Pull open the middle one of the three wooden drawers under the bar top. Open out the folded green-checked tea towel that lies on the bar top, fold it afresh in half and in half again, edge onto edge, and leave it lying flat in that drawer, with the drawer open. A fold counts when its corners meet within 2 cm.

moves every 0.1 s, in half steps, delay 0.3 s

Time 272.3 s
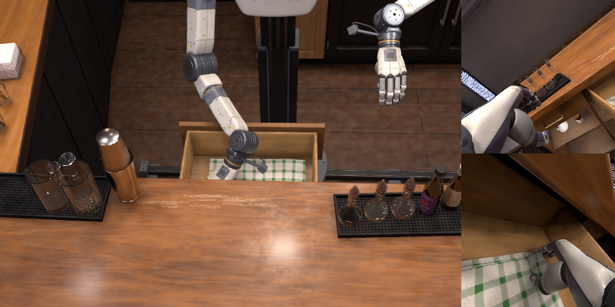C552 R460897512492599492429489430058t516533624i521606624m504607626r488607622l472604602e444836607 L581812541498594466505534594052t515487624i521419625m504419626r487419622l472418609e651764630

Rt501509498i501502499
Ri501494502
Rt501509498i503494502
Rt501508499i502494502
Rt501507499i502494502
Rt501508498i502494501
Rt501506498i501494501
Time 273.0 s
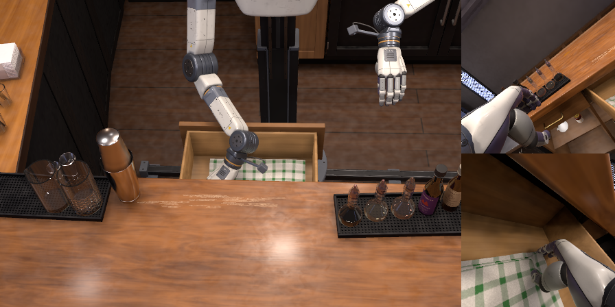C552 R460897512492599492429489430046t517542622i523599626m504607626r488607622l472604602e444836607 L581812541498594466505534594052t515487624i521419625m504419626r487419622l472418609e651764630

Ri500494501
Rt500502499i500494501
Ri500494501
Rt500501499i500494500
Rt500501499i499494500
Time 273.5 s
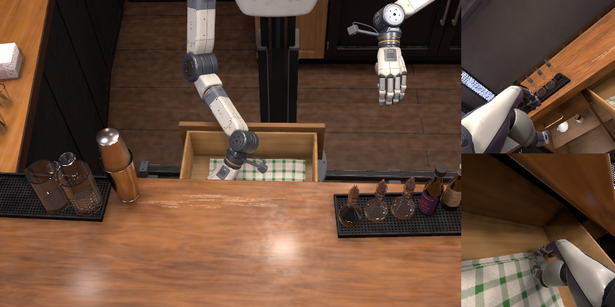C552 R460897512492599492429489430032t519551620i524590628m504607626r488607622l472604602e444836607 L581812541498594466505534594052t515487624i521419625m504419626r487419622l472418609e651764630

Ri499494500
Ri499494500
Ri499494500
Ri500494500
Ri500494500
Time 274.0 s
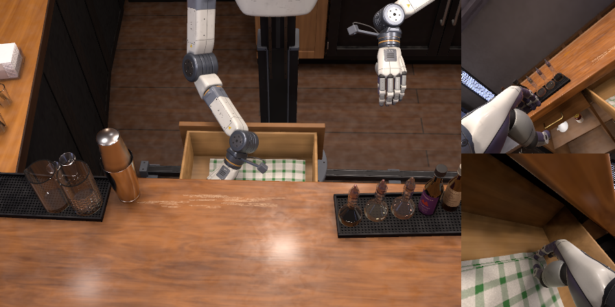C552 R460897512492599492429489430026t518553618i524580629m504607626r488607622l472604602e444836607 L581812541498594466505534594052t515487624i521419625m504419626r487419622l472418609e651764630

Ri500494500
Ri499494499
Ri499494499
Ri499494499
Ri499494499
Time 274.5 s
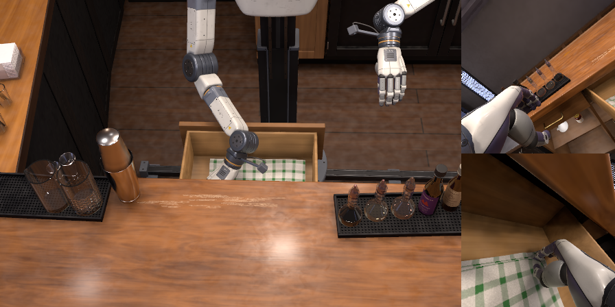C552 R460897512492599492429489430021t518553618i523571629m504607626r488607622l472604602e444836607 L581812541498594466505534594052t515487624i521419625m504419626r487419622l472418609e651764630

Ri499494499
Ri500494499
hold
Ri500494499
hold
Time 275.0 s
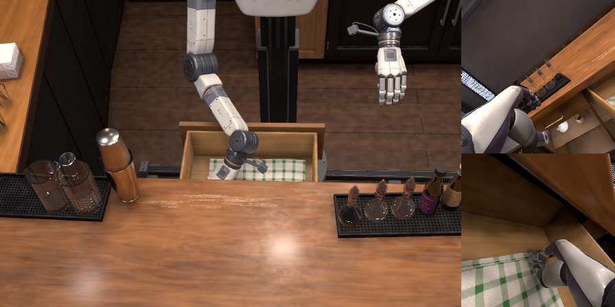C552 R460897512492599492429489430018t518551619i522563628m504607626r488607622l472604602e444836607 L581812541498594466505534594052t515487624i521419625m504419626r487419622l472418609e651764630

hold
R498500500500498500500
R496498497500492500500
R493498495500484500500e473496501
R489498492500478500500i499495499
R486498489500474500500
R488500489500472500500
R490500490500472500500
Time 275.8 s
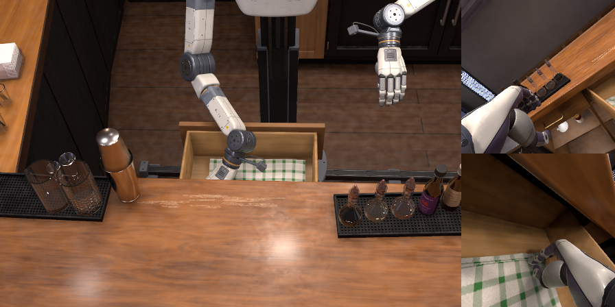C552 R459897510492599491437488423019t518551619i522562628m504607626r488607622l472604602e440836607 L581812541498594466505534594052t515487624i521419625m504419626r487419622l472418609e651764630

R492498490500474500500i500494499
R494498491500478498500
R496500491500484498500
R497502493498490500500i499495499
R499502496498494500500i499496499
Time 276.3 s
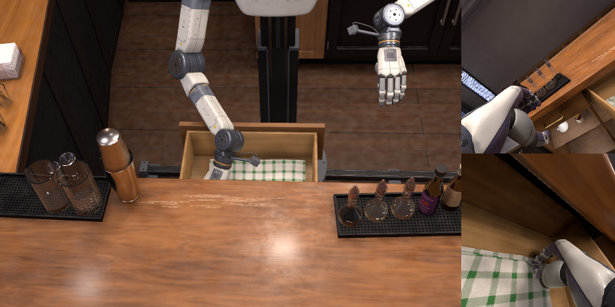C552 R456897508495599490456489411019t518550619i522562628m504607626r488607622l472604602e432834608 L581812541498594466505534594052t515487624i521419625m504419626r487419622l472418609e651764630

R500500498500498500500
hold
R500500500
hold
hold
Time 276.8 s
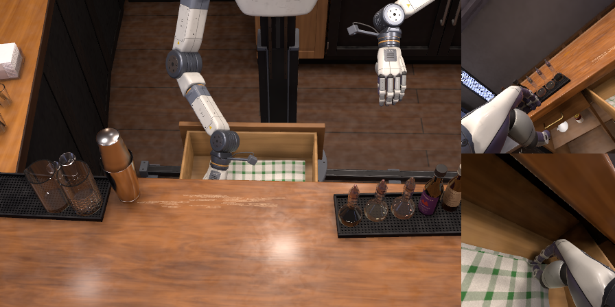C552 R456897507495599490461489409019t518550619i522562628m504607626r488607622l472604602e431834608 L581812541498594466505534594052t515487624i521419625m504419626r487419622l472418609e651764630

Ri499503500
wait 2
Ri499504501
Ri499504501
Ri499503500
Ri499502500
Ri500502500
Ri500503500
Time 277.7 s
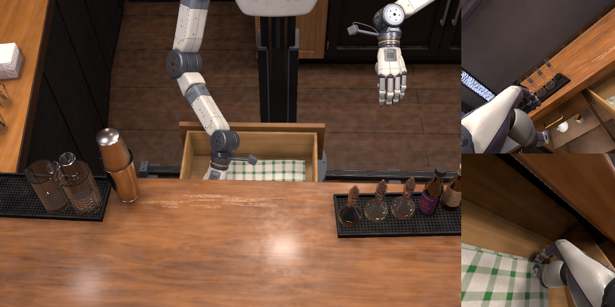C552 R456897507495599490461489409021t518552619i520568629m504607626r488607622l472604602e431834608 L581812541498594466505534594052t515487624i521419625m504419626r487419622l472418609e651764630

hold
Ri500502500
Ri500504500
hold
R500500498i500503500
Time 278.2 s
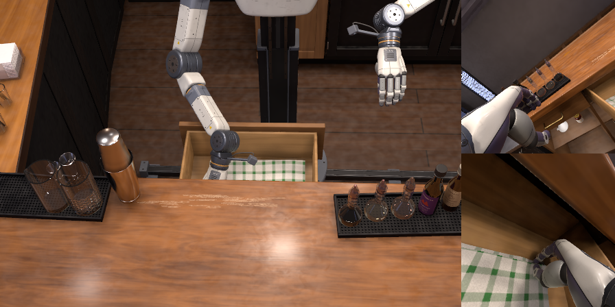C552 R456897507495599490461489409022t518552618i520572629m504607626r488607622l472604602e431834608 L581812541498594466505534594052t515487624i521419625m504419626r487419622l472418609e651764630

R499500496i500504500
R497498493i500504500
R497496493i500504500
R499492494i500504500
R499486496i500504500
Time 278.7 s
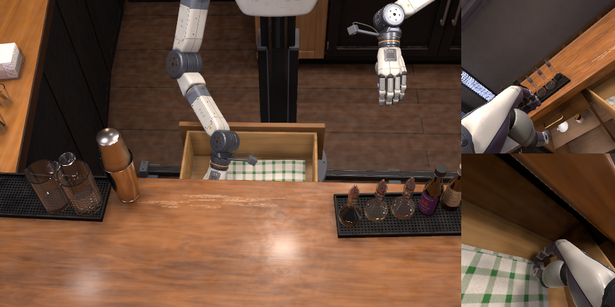C552 R456897506495599490461489409025t518552618i520577629m504607626r488607622l472604602e431834607 L581812541498594466505534594052t515487624i521419625m504419626r487419622l472418609e651764630

R500480498
R501476504i500503500
R502470513
R502464523i500502500
R502460531i500502500
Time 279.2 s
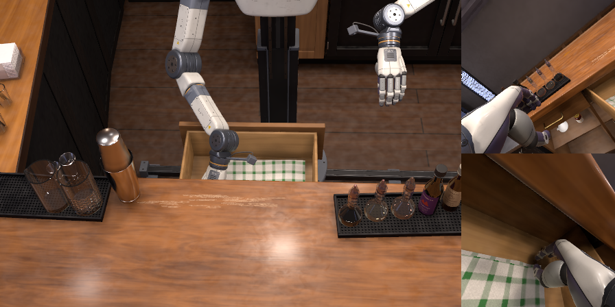C552 R456893505496599489461489409027t518552618i520583629m504607626r488607622l472604602e430833607 L581812541498594466505534594052t515487624i521419625m504419626r487419622l472418609e651764630

R504460542i500502500e469502525
R502458543i500502500
R503462539i500502500
R501470527i500502500
Ri500502500
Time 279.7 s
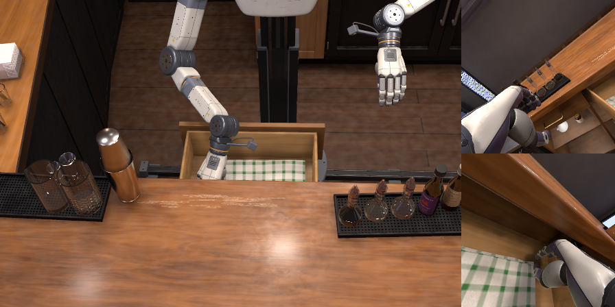C552 R457883514495599489461488409029t518552618i520586629m504607626r488607622l472604602e424834613 L581812541498594466505534594052t515487624i521419625m504419626r487419622l472418609e651764630

Ri500502500
Ri500502500
R500500500i500502500
R501496504t498481506i501500499m500483500r500483500l501487506
R503476517t497450506i501501497m500484500r500484500l500492504
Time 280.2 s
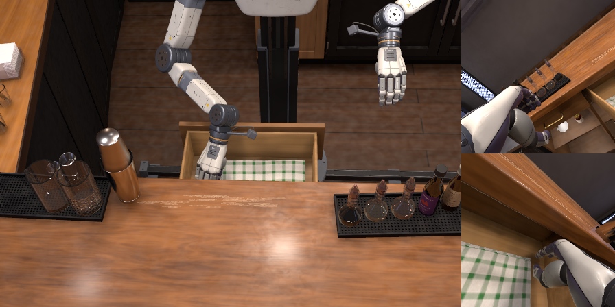C552 R457879518496599489461489409030t518552618i520589628m504607626r488607622l472604602e422834615 L581812541498594466505534594052t515487624i521419625m504419626r487419622l472418609e651764630

R506454530498500502500t497454505l500493504
R511430537496498501500l500497501
R515414538496496501500t499489499
R518404532495494503500e483488495
R523398527493490503500e485486485
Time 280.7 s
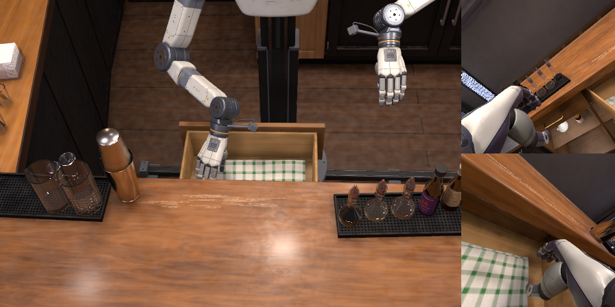C552 R458872522495599488461487409066t515509625i521590626m504591626r488592622l472596607e420834617 L581812541498594466505534594052t515487624i521419625m504419626r487419622l472418609e651764630

R530396526491488502500e491486482
R535396531491486502500e498488477
R536400533491486504500e503488474
R534410533493486503500e505490473
R533420531494488501500
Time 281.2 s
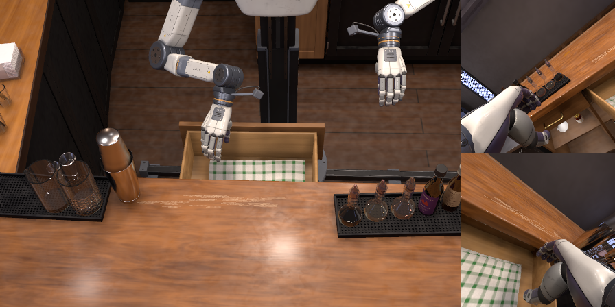C552 R465844530494598480470479407072t515503624i521591625m504591626r488591622l473589609e416831615 L581812541498594466505534594052t515487624i521419625m504419626r487419622l472418609e651764630

R527434528496488501500
R521454520498492502500
R514472513500494500500
R509486508
hold
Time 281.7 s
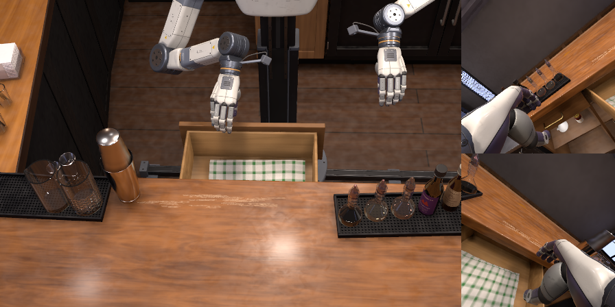C552 R472826537495597475480474406072t515503624i521591625m504591626r488591622l473589609e418830609 L581812541498594466505534594052t515487624i521419625m504419626r487419622l472418609e651764630

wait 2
Rt500499500i499501500m500499500
Rt500496500i498505500m500487497r500493499l499502499
Rt500491500i496510500m500465482r500474491l501484502
Rt500487499i495512499m501459463r501455470l505458489
Rt500489498i496509498m502469454r502458451l507451463
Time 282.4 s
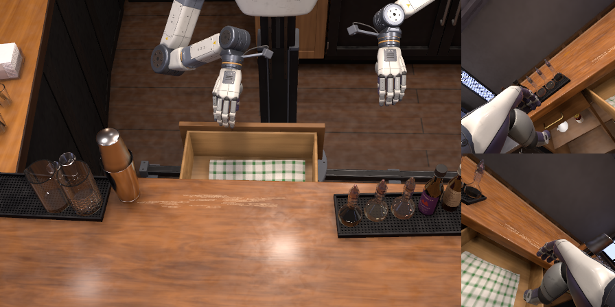C552 R473823539495597475481474405073t515503624i521591625m504590626r488591622l473589609e419829607 L581812541498594466505534594052t515487624i521419625m504419626r487419622l472418609e651764630

Rr502476459l503469452
Rr501494478l500494462
Rl499504485
Rr500500498l500502495
Rm500500499r500500498l501500498
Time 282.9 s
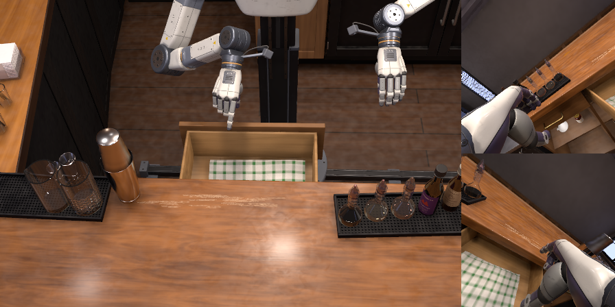C552 R473823539495597475481474405071t515488623i515605624m506544576r490540571l478537566e419829607 L581812541498594466505534594052t515487624i521419625m504419626r487419622l472418609e651764630

Rr500500496l501500498
Rr500500498
R513512496502494500500t501517502i500483502r500500498l500500499
R538534493504480499500t501518502i500482502
R557554489507468497500t500516501i500485501
R566562486507464495500t500512500i500489500
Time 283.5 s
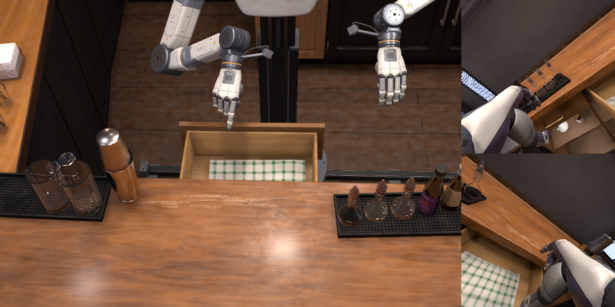C552 R474824538496597475483475405067t515491623i515602625m506544574r490540567l479539560e420829607 L581812541498594466505534594052t515487624i521419625m504419626r487419622l472418609e651764630

R566564484507464493500t500512500i500489500e501504504
R567566482507464493500t500513500i500489500
R567568480507462495500t500511500i500488500
R569568479507464495500t500509500i500489500
R568568476509464494500t500508500i500494500
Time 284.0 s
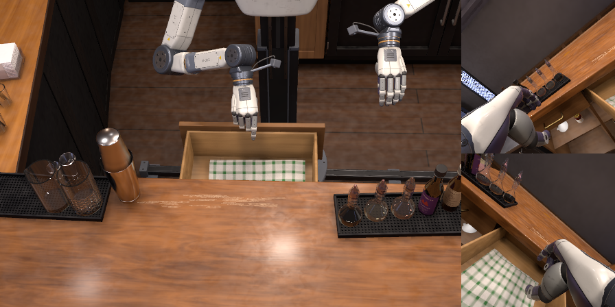C552 R491839535505598482511481402031t515515625i515578626m506544574r490540567l479539559e421831609 L581812541498594466505534594052t515487624i521419625m504419626r487419622l472418609e651764630

R568570474511464494500t500502500i500496500
R566572472511464496500t500503500
R563580469513466498500t500503499i500493499r500501499
R553586466513468498500t500502500i500499500
R544590462513470498500
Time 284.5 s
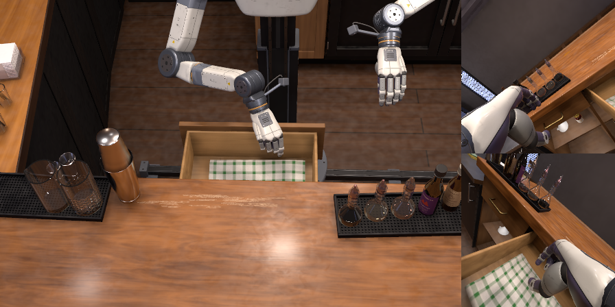C552 R508858529513599494542489410016t515525625i515568626m506544574r490540567l479539559e427830603 L581812541498594466505534594052t515487624i521419625m504419626r487419622l472418609e651764630

R533588464511474498500
R525582466509480498500
R516570470506486499500
R510556478504490501500
R505538485502494500500
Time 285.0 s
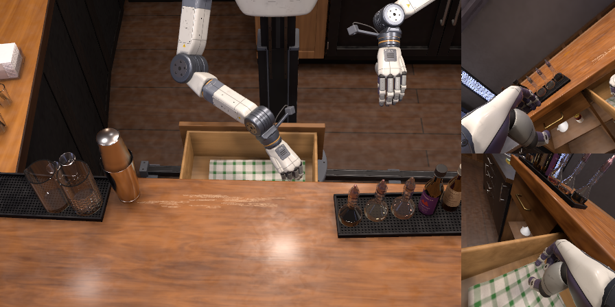C552 R519880520514599508562498422014t515527625i516567626m506544574r490540566l479539559e439827594 L581812541498594466505534594052t515487624i521419625m504419626r487419622l472418609e651764630

R502520492
hold
hold
hold
R505508493502498498500
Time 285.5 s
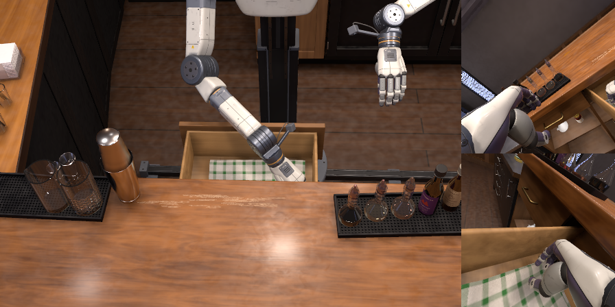C552 R520889517513599511566500425014t515527625i516567626m506544574r490540566l479539559e446825591 L581812541498594466505534594052t515487624i521419625m504419626r487419622l472418609e651764630

R513518484504498499500
R519522475507500497500
R520520471507500495500
R516518472507500497500
R510518478506500499500e554464472
R505516483e543468478
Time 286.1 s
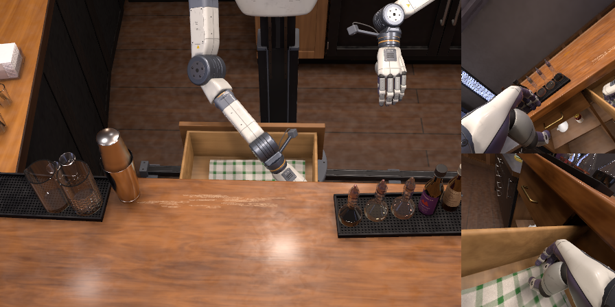C552 R523892513515598515567501426014t515527625i516567626m506544574r490540566l479539559e452823588 L581812541498594466505534594052t515487624i521419625m504419626r487419622l472418609e651764630

R502514488e533478486
R501514496e522488494
R498512498500502500500e513492496
R500510500e509494498
R500506500500500500500
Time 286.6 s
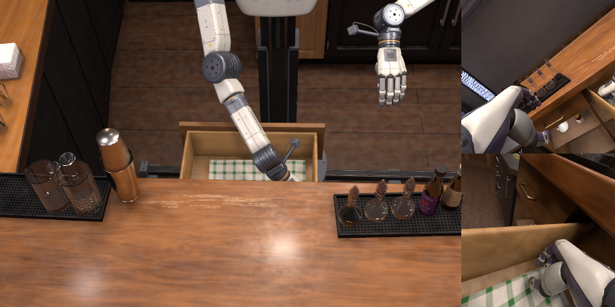C552 R525897509516597518567503426014t515527625i516567626m506544574r490540566l479539559e465815582 L581812541498594466505534594052t515487624i521419625m504419626r487419622l472418609e651764630

hold
hold
hold
R498500500496500499500
R498502502492500498500
hold
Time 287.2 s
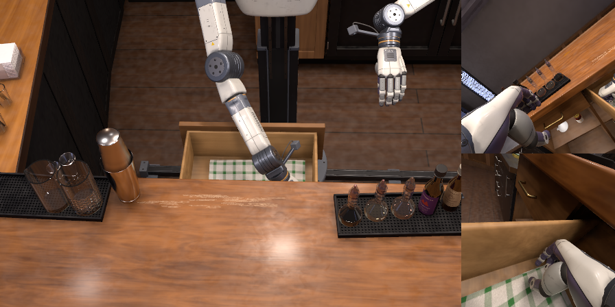C552 R525898509516597519567503426014t515527625i516567626m506544574r490540566l479539559e467814582 L581812541498594466505534594052t515487624i521419625m504419626r487419622l472418609e651764630

hold
hold
hold
Ri502496500
Ri502495499
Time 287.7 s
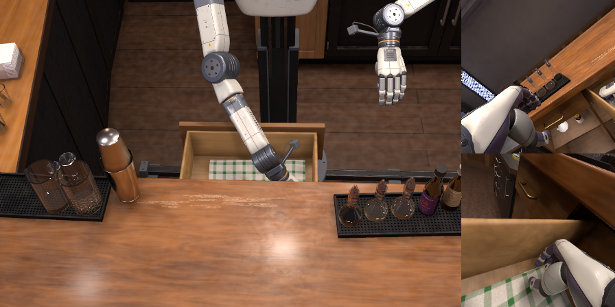C552 R525898509516597515567500426013t515527624i516567626m506544574r490540566l479539559e464817583 L581812541498594466505534594052t515487624i521419625m504419626r487419622l472418609e651764630

Ri502495499
Ri502495499
Ri502495499
Ri501495499
Ri501495498
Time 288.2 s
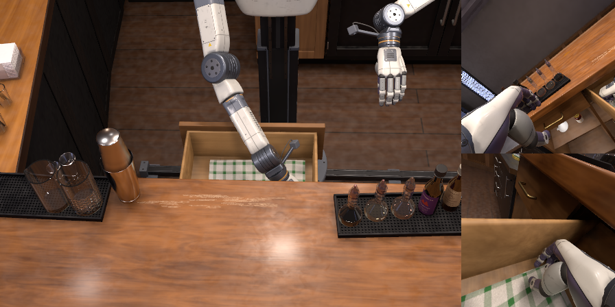C552 R525898509516597515567500426011t515527624i518562625m506544574r490540566l479539559e464817583 L581812541498594466505534594052t515487624i521419625m504419626r487419622l472418609e651764630

Ri501495498
Ri501495498
Ri501495498
Ri501495498
Ri500495498
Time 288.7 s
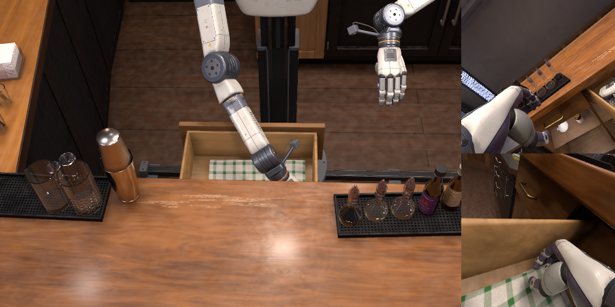C552 R525898509516597515567500426007t515527624i520555623m506544574r490540566l479539559e464817583 L581812541498594466505534594052t515487624i521419625m504419626r487419622l472418609e651764630

Ri500495498
Ri500495498
Ri500495497
Ri499496498
Ri499498498
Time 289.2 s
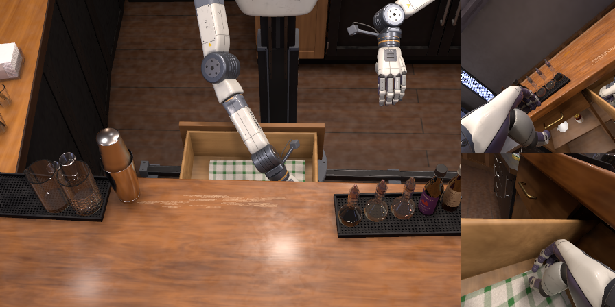C552 R525898509516597515567500426003t515527624i521546620m506544574r490540566l479539559e464817583 L581812541498594466505534594052t515487624i521419625m504419626r487419622l472418609e651764630

Ri500498499
Ri500499499
R500498500i500499499
R500492500e483496495
R500486502498494502500i500499499e475492491
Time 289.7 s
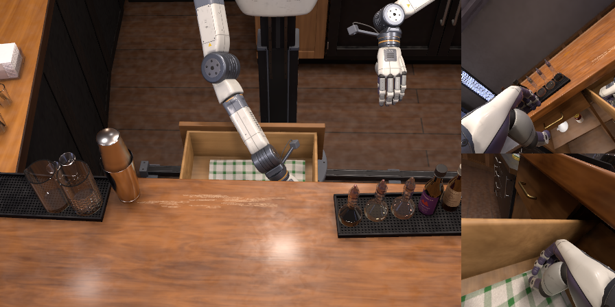C552 R525898509516597515567500426000t515527624i520541617m506544574r490540566l479539559e464817583 L581812541498594466505534594052t515487624i521419625m504419626r487419622l472418609e651764630

R495482503495486503500i500499499e476488489
R495484505495478505500e484486489
R493488505493474505500i500499499e490486486
R493494503493474505500e500484488
R494498501495476505500
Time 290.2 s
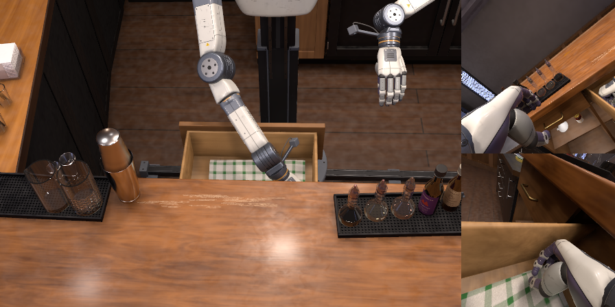C552 R524895509514598514571500430000t515527625i520540615m506544574r490540566l479539559e459814581 L581812541498594466505534594052t515487624i521419625m504419626r487419622l472418609e651764630

R497500504499484504500i500500499
R500500502500492502500
R500498500i500499499
Ri499499499
hold
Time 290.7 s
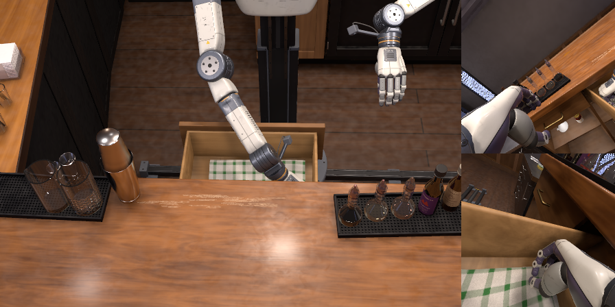C552 R523894510507599512583501445000t515527625i520539614m506544574r490540566l479539559e461812579 L581812541498594466505534594052t515487624i521419625m504419626r487419622l472418609e651764630

Ri500503503
Ri502504503
Ri502504503
Ri501505503
Ri501504503
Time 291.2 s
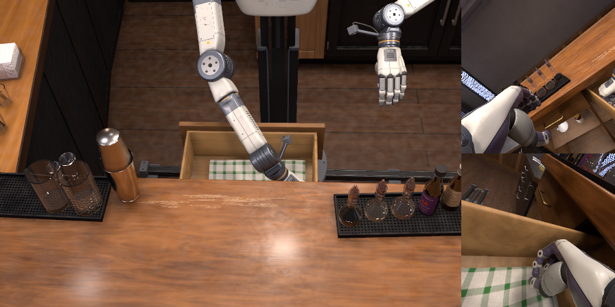C552 R523894510507599512584501445000t515527625i520538613m506544574r490540566l479539559e461812579 L581812541498594466505534594052t515487624i521419625m504419626r487419622l472418609e651764630

Ri501505503
Ri501505503
Ri501505503
Ri501505502
Ri501505502
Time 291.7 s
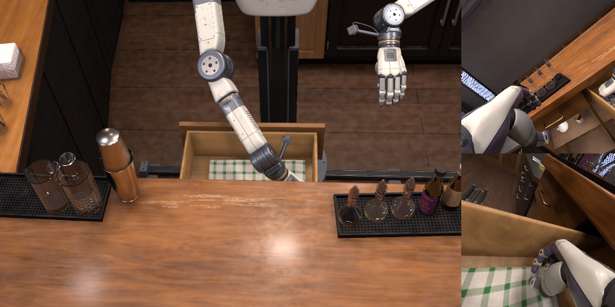C552 R523894510507599512584501445003t515527625i522547619m506544574r490540566l479539559e461812579 L581812541498594466505534594052t515487624i521419625m504419626r487419622l472418609e651764630

hold
Ri500505502
Ri500504501
Ri500504501
Ri500503501
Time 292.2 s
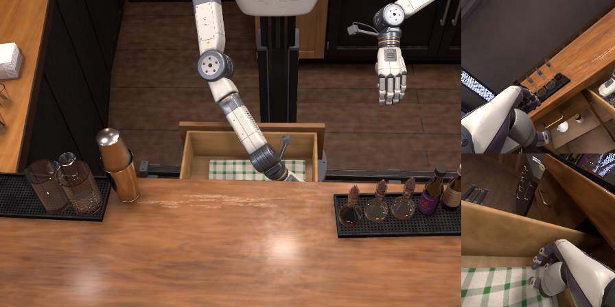C552 R523894510507599512584501445007t515527625i524554623m506544574r490540566l479539559e461812579 L581812541498594466505534594052t515487624i521419625m504419626r487419622l472418609e651764630

Ri500504501
hold
Ri499503500
Ri499503500
Ri499504501
